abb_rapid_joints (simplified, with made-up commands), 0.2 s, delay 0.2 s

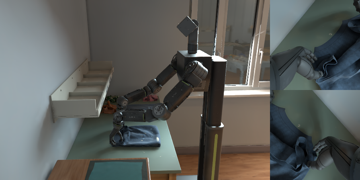R joints 39 13 -50 58 29 -68 32, 554 -113 35, -38 -1 -93, 93 2 -38, 36, tips 13 15 104, 17 64 105, 4 64 105, -10 64 102, -23 66 92. L joints 39 11 -46 56 27 -67 26, 558 111 32, -38 4 -93, -92 8 38, 36, tips 13 -15 105, 18 -64 105, 3 -64 105, -11 -64 102, -23 -65 92. Torso joints 831. Base. Camera 433 1552 867, 0 -95 -31, -100 1 -2
T_ROB_R: MoveAbsJ [39.1,13.0,-49.6,58.1,28.8,-67.7,32.4], v10, fine, tool0;
T_ROB_R: g_MoveTo 36.1;
T_ROB_R: Set_thumb [12.8,15.0,104.3];
T_ROB_R: Set_index [17.4,63.8,105.1];
T_ROB_R: Set_middle [3.5,63.6,105.0];
T_ROB_R: Set_ring [-10.1,64.2,101.9];
T_ROB_R: Set_little [-23.0,65.9,91.7];
T_ROB_L: MoveAbsJ [38.5,10.8,-45.9,55.6,27.1,-67.0,25.8], v10, fine, tool0;
T_ROB_L: g_MoveTo 36.2;
T_ROB_L: Set_thumb [12.8,-15.1,104.6];
T_ROB_L: Set_index [17.7,-63.9,105.1];
T_ROB_L: Set_middle [3.3,-63.9,105.2];
T_ROB_L: Set_ring [-10.6,-64.2,102.0];
T_ROB_L: Set_little [-23.4,-65.5,91.9];
Set_torso [831.1];
Set_base [0.0,0.0,0.0];

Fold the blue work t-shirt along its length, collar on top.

T_ROB_R: MoveAbsJ [37.7,15.9,-49.7,66.0,27.1,-68.8,33.9], v200, fine, tool0;
T_ROB_R: g_MoveTo 62.9;
T_ROB_R: Set_thumb [12.8,0.3,104.3];
T_ROB_R: Set_index [17.4,78.7,105.1];
T_ROB_R: Set_middle [3.5,78.6,105.0];
T_ROB_R: Set_ring [-10.1,79.3,102.0];
T_ROB_R: Set_little [-23.0,77.7,90.7];
T_ROB_L: MoveAbsJ [36.6,14.1,-45.6,64.1,26.5,-68.1,26.6], v200, fine, tool0;
T_ROB_L: g_MoveTo 62.3;
T_ROB_L: Set_thumb [12.7,-0.4,104.6];
T_ROB_L: Set_index [17.7,-78.6,105.1];
T_ROB_L: Set_middle [3.3,-78.8,105.2];
T_ROB_L: Set_ring [-10.6,-79.2,102.0];
T_ROB_L: Set_little [-23.4,-79.5,90.0];
Set_base [0.2,0.0,0.0];
